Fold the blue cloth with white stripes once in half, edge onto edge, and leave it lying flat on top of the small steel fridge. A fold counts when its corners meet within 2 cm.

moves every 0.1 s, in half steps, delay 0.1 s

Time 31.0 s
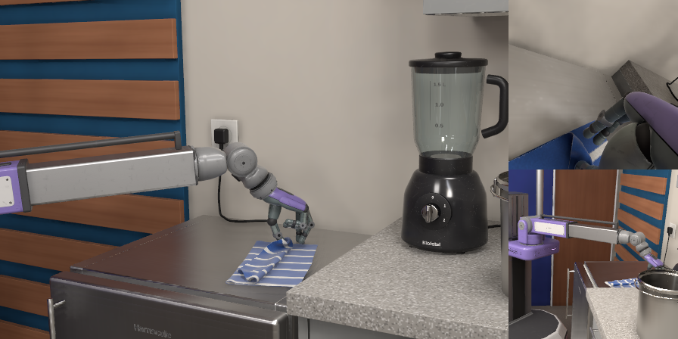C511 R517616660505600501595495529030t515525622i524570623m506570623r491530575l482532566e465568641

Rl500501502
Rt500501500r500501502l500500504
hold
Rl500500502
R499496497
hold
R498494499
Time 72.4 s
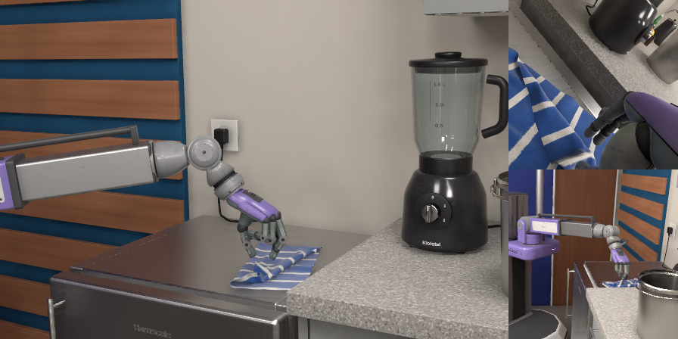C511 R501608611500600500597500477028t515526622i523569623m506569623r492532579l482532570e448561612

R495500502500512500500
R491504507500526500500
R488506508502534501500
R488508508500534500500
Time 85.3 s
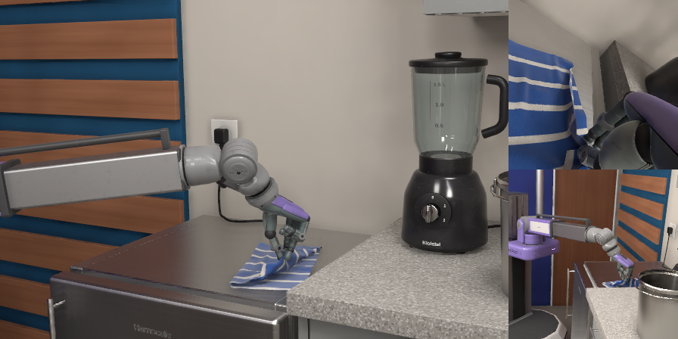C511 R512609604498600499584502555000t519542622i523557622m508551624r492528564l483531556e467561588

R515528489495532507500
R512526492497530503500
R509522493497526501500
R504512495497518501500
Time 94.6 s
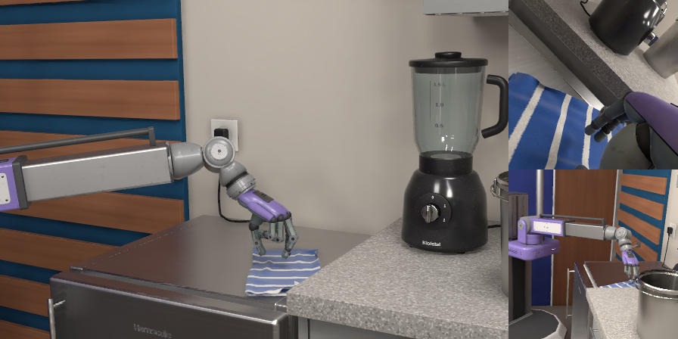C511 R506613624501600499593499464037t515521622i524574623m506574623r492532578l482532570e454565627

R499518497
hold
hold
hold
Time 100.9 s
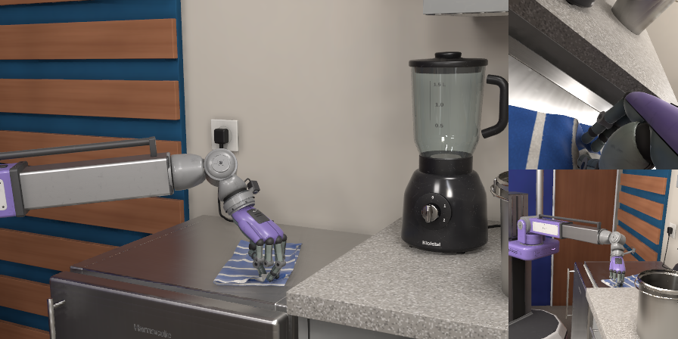C511 R503617605498600502577503436008t515535622i524559622m506558623r491532579l482532571e456568616

R501498496t500505500m500495500
R501498496t500505500i500498500m500495500
R501498496t500505500i500496499m500495500
Rt500506500i500495499m500494500
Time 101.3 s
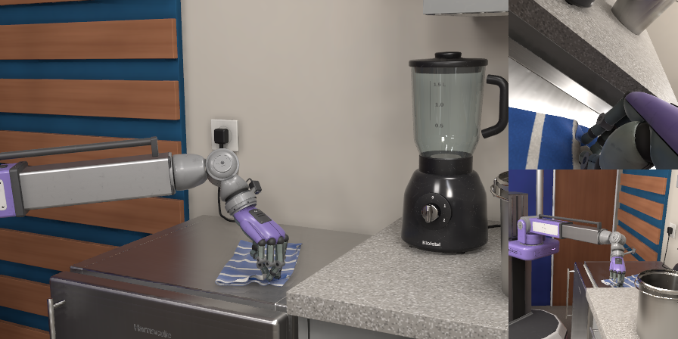C511 R504617604498600502577503436001t515539623i524559622m506553623r491532579l482532571e456568616

Rt500507499i500496499
Rt500503499i500496499m500497499
Rt500503498i500496499
Ri500495499
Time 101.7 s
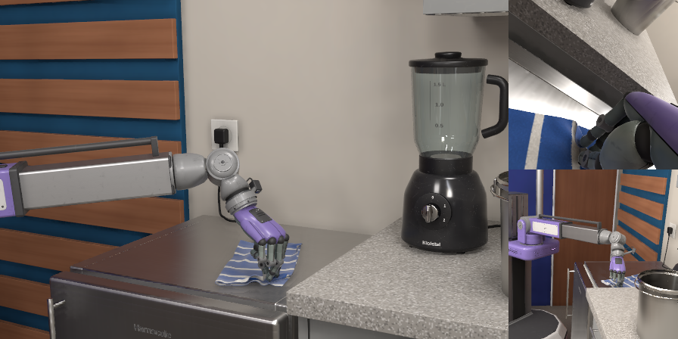C511 R504617604498600502577503436000t515538624i524553621m507552624r491532579l482532571e456568616

Ri500495498
Rt501511496i499498499m499494497l501500499
R498500499t502518493i498496498m499490495r501499496l501500497
Rt503524490i497493498m498487494l502499496
Rr500499496l502499496
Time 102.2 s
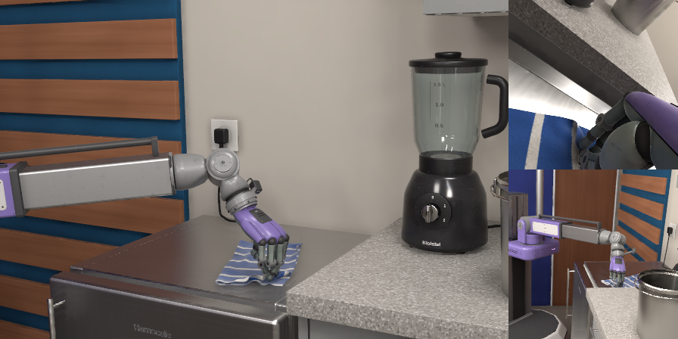C511 R504617604498600502577503436000t515539623i524551620m508551624r491531577l482532569e456568616

Rr500499496l502500496
Rr500499496l501499496
Rr500499496l501499496
Rr500499496l501499496
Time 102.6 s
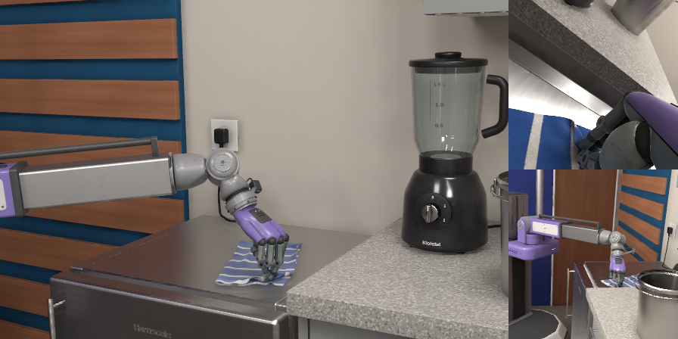C511 R504617604498600502577503436000t516539623i523551620m509551624r492530573l483531563e456568616

Rr500499496
Rr500499496l500500498
Rr500499496l500500498
Rr500499496
Rr500500496l500501499
Rl500501499
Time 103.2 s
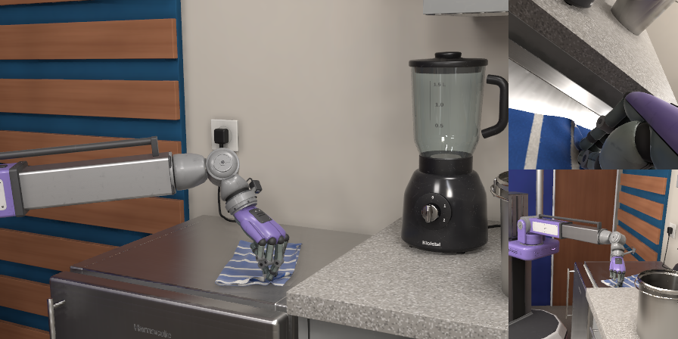C511 R504617604498600502577503436000t516539623i523551620m508551625r492528566l483530557e456568616

Rr500500497
Rr500500497
hold
R499498497
R501490498497500497500
R503484493499502497500
R509480487503506503500
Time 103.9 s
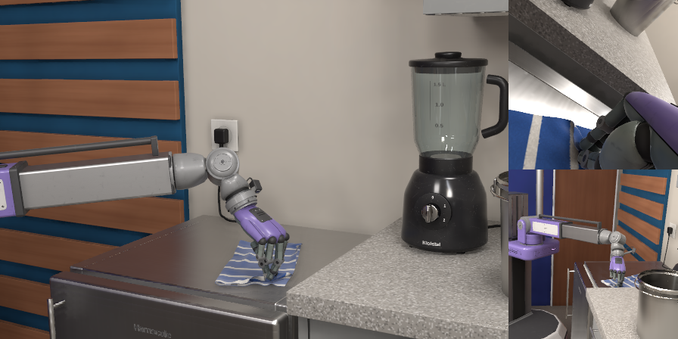C511 R504616604499600501577501436000t516539623i523551620m508551625r492528564l483531557e456567616

R514484480507510509500
R517492479509512510500
R512498481508510507500
R506500490505506504500
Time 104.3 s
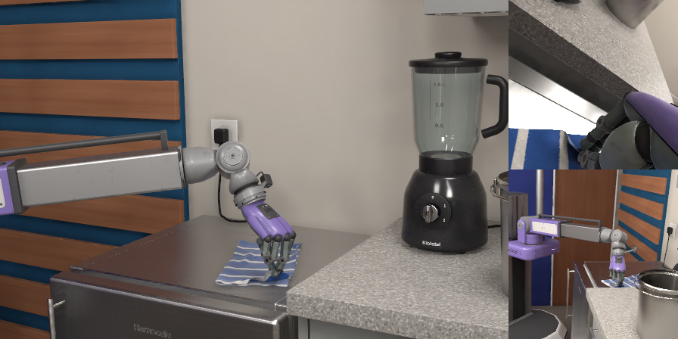C511 R507614600493600506572509431000t516539623i523551620m508551625r492528564l483531557e463564612

hold
hold
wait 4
R506500490501500503500
R513504482503502503500
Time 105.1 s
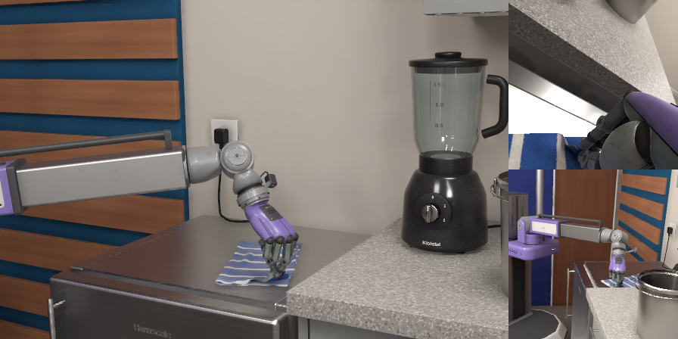C511 R508615600493599507571510431000t516539623i523551620m508551625r492528564l483531557e464564611

R517506479505502504500
R513506482
R507504488
hold
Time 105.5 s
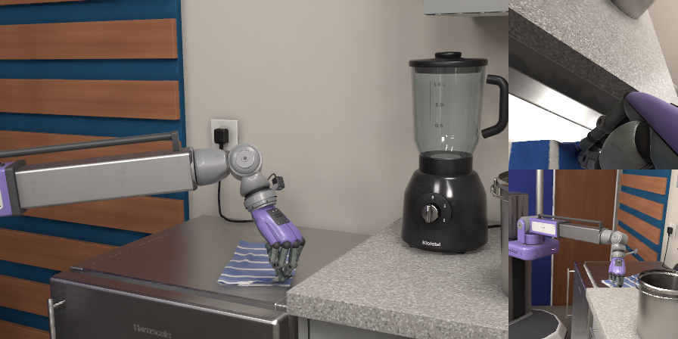C511 R511616597490599510570514430000t516539623i523550620m508551624r492528564l483531557e468564608

R499498497
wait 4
Rt501516492i499498499m497494495r499501502l500500502
Rt500503497i500507502m498506499r499501506l500500505
Rt500494499i501513503m499514500r499502513l500501512
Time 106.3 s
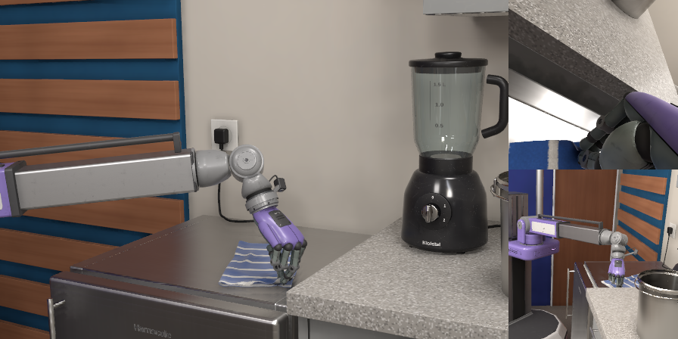C511 R511616596490599510570514430000t515539623i523551620m507551624r492529565l483531557e468565607

Rt500491499i501513502m500513499l500501508
Ri500509501m500509499r500502506
Rt500495500i500503500m500503499r500501502l500501502
Rt500499500r500501501l500501504
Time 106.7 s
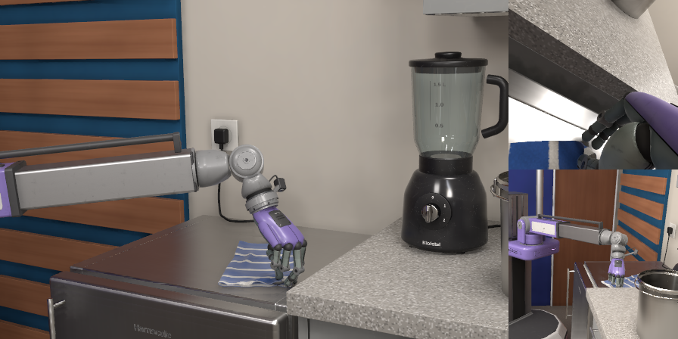C511 R511616596490599510570514430018t515532622i524565623m506565623r491531577l482532566e468565607

Ri500499500m500499500l500501504
hold
hold
hold
R501490496497498497500
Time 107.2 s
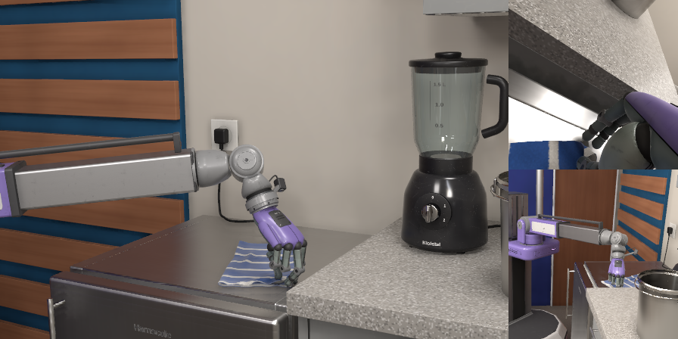C511 R511616596490599510570514430018t515531622i524564623m506564623r491532578l482532570e468565607

R504484495492498493500
R505474493489496489500
R502468494490494488500
R498458499491490490500
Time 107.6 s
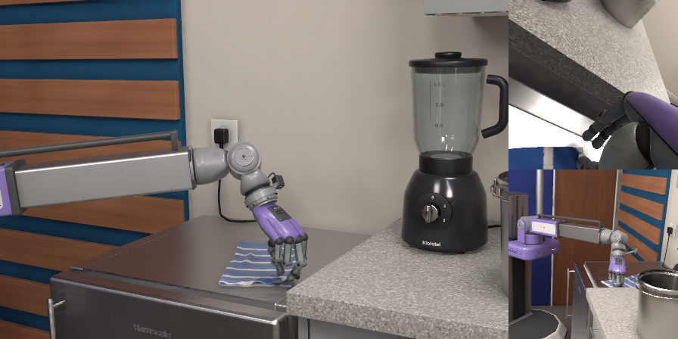C511 R512612595496600503573505432018t515531622i524564623m506564623r491532578l482532570e466563608

R495452509495488492500
R487450523498486495500
R482454530499486497500
R487472523
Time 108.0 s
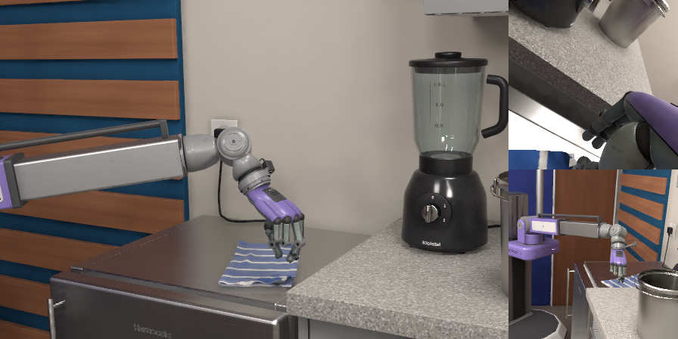C511 R511603598500600500579500439018t515531622i524564623m506564623r491532578l482532570e461556611

R494488510
hold
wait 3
R499496497
hold
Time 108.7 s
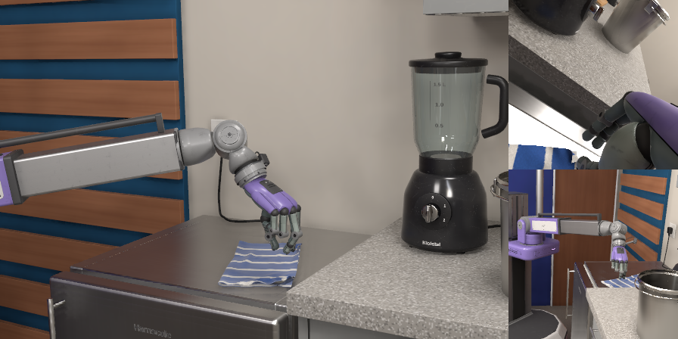C511 R510602600500600500580500439018t515531622i524564623m506564623r491532578l482532570e461555612

hold
hold
R498514495491504490500t500495500i500504500m500505500
R497530490484508481500t500492500i500507500m500508500
R497540490480510475500i500507500
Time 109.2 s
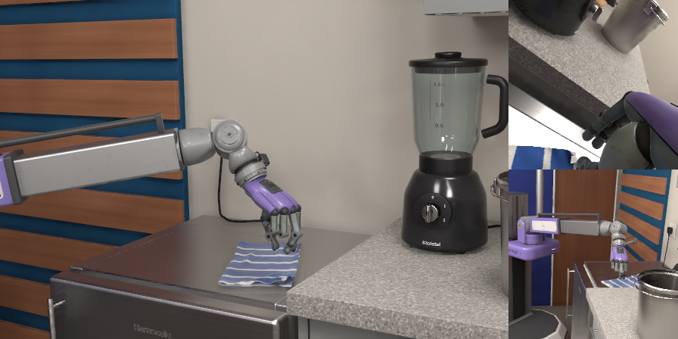C511 R510603599504600497579495438022t515529622i524566623m506566623r491532578l482532570e458559614

R497538490480508475500
R498538493486506482500
R500536496492502488500
R501532496
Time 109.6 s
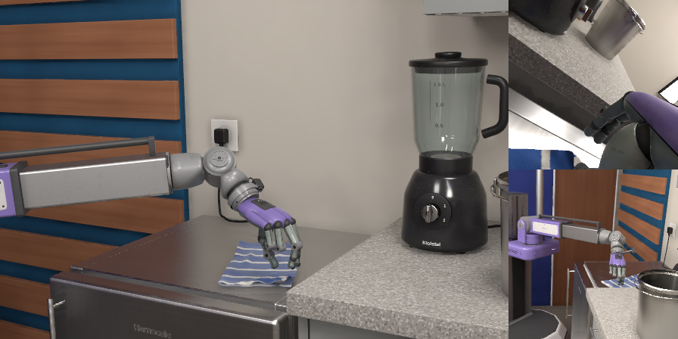C511 R511611597517597485573477436033t515524622i524572623m507572623r491532578l482532570e454571617

R501522496
R499512497
R499504497
hold
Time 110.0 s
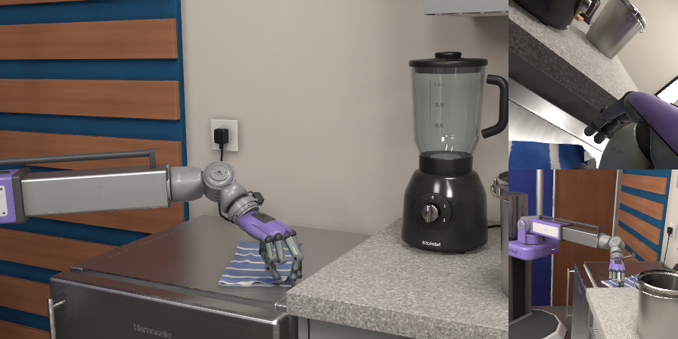C511 R511616597518597484573475436033t515523622i524572623m507572623r491532578l482532570e454574617

hold
R501498496
R503500493
R505500491
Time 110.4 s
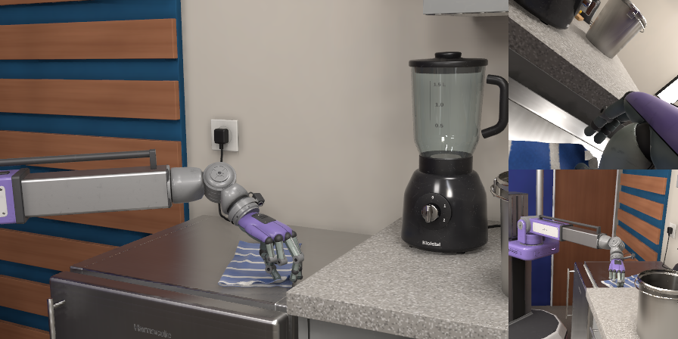C511 R512616596518597484573476436033t515523622i524572623m507572623r491532578l482532570e455575616

R505498491
R508496490
R506492490
R506490490t500500501
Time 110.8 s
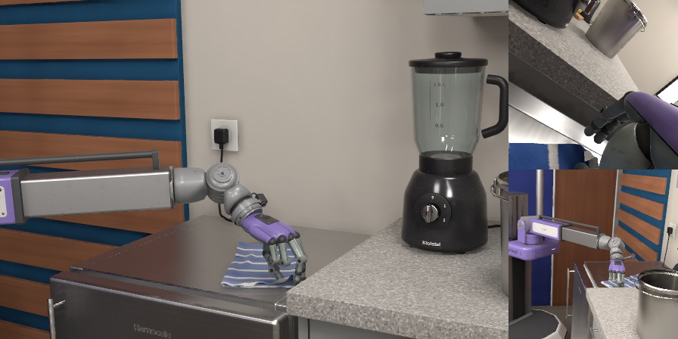C511 R513616595518597484573476436033t515523621i524572623m507572623r491532578l482532570e456575615

R506490490
R509492488
R509496487
R509500487
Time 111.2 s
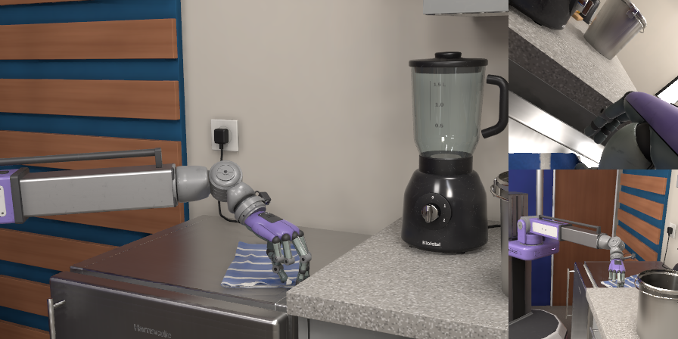C511 R515615593518597484573476436033t515523622i524572623m507572623r491532578l482532570e458573614

R509502488
R505500493
R501498496
hold
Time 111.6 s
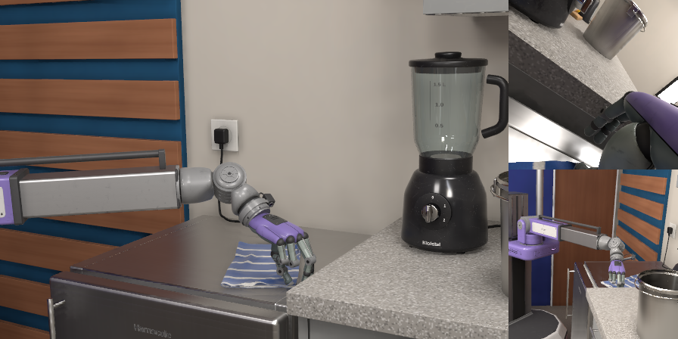C511 R517615591518597484573476436033t515523622i524572623m507572623r491532578l482532570e460574612

hold
R503498497
R507498494
R507502492
R505502493
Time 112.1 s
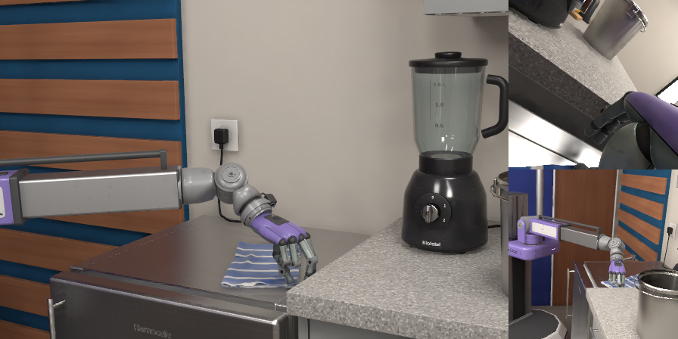C511 R518615590518597484573476436033t515523622i524572623m507572623r491532578l482532570e460574611

R504504495
R501504496
Rt500500499
hold
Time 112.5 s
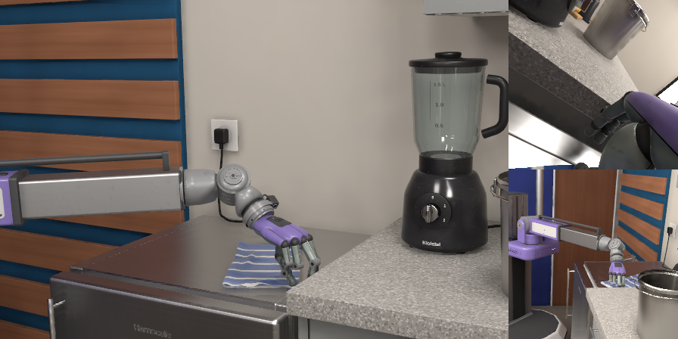C511 R519616589518597484573476436032t515524622i524572623m507572623r491532578l482532570e462575611

hold
hold
Rt500498501
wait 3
R498498499
Rt500497501
hold
hold
R498488499
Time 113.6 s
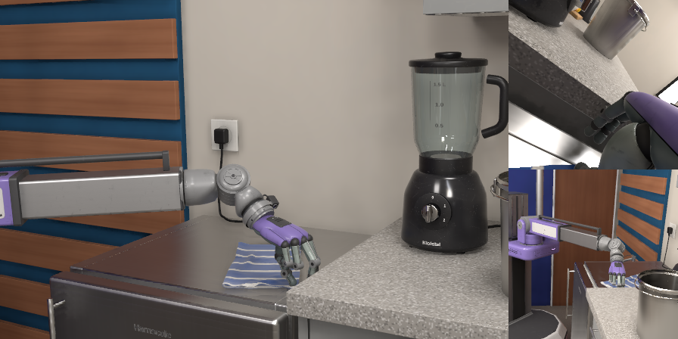C511 R519616589518597484573476436033t515524622i524572623m507572623r491532578l482532570e461575611

R498476499
R495460502
R489452506t500501500
R481444521503492503500
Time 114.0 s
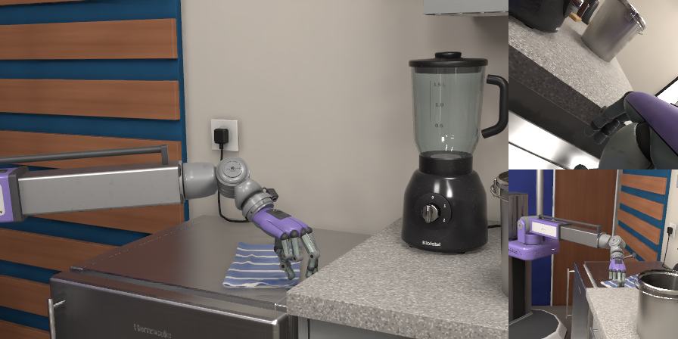C511 R518611590518597484573476436035t515522622i524572623m507572623r491532578l482532570e461571611

R473444537507484509500
R467452554508478512500
R466464562508476512500
R476480545505482508500
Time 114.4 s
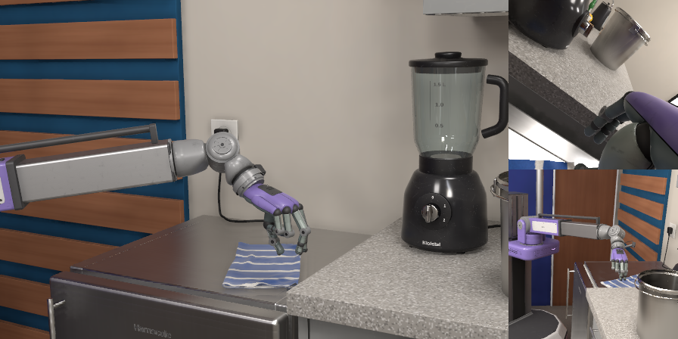C511 R513601598514598490581482444034t515523622i524572623m506572623r491532578l482532570e457561613

R489490517
hold
R499498497502500501500
hold
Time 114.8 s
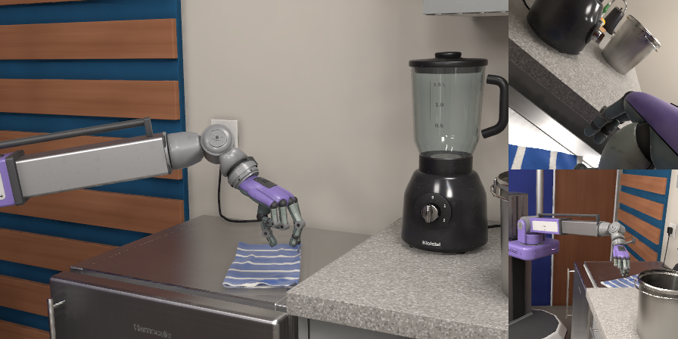C511 R511600602512599492585486449034t515523622i524572623m506572623r491532578l482532570e454557615

hold
R504500529500488496500
R509504559498474493500
R512508580497466492500
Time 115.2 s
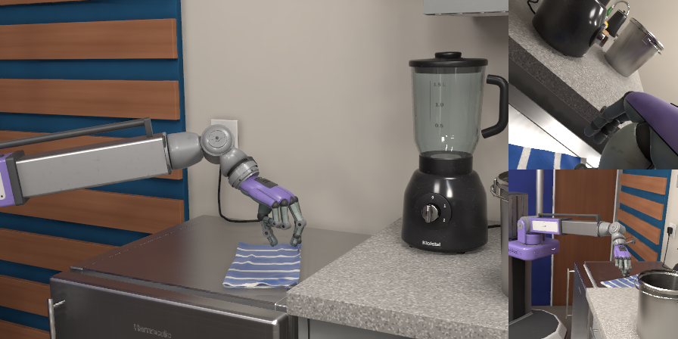C511 R512600606514599493587485453034t515523622i524572623m506572623r491532578l482532570e454557616

R513508582497466492500
R516510586499466491500
R517510590500464489500
R519512591500466489500
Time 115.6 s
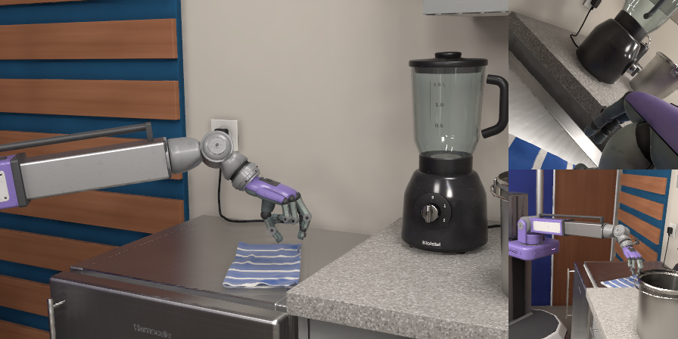C511 R515602623520598495595479475034t515523622i524572623m506572623r491532578l482532570e453561624

R520512593500468489500
R522516594500468489500
R522520588502468490500
R522526571502470490500
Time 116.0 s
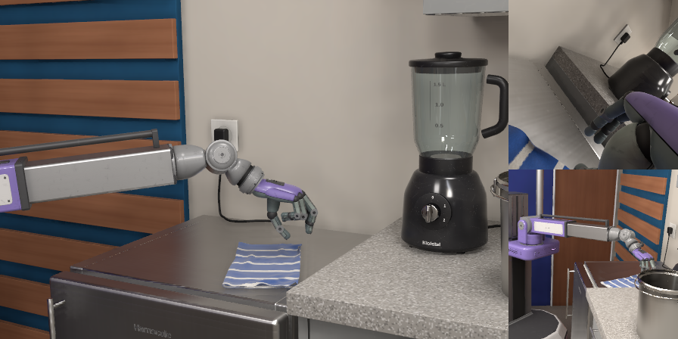C511 R520606642527596499596473497034t515523622i524572623m506572623r491532578l482532570e454566633

R520534548502474490500
R514538525
R510534506501494496500
R511522498
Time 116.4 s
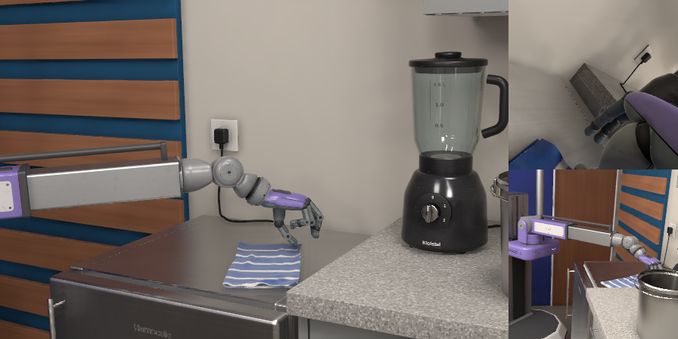C511 R524612651532595503594468510034t515523622i524572623m506572623r491532578l482532570e457573637

R517508496
R516500498
R512500496
R508500497
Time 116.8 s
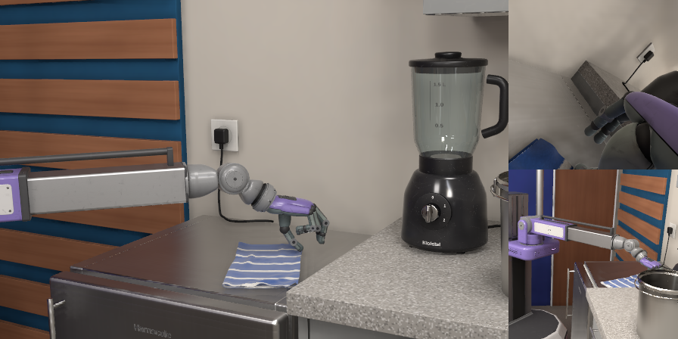C511 R527615650532595504594467510034t515523622i524572623m506572623r491532578l482532570e460576636

R503500497
hold
hold
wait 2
R498492499
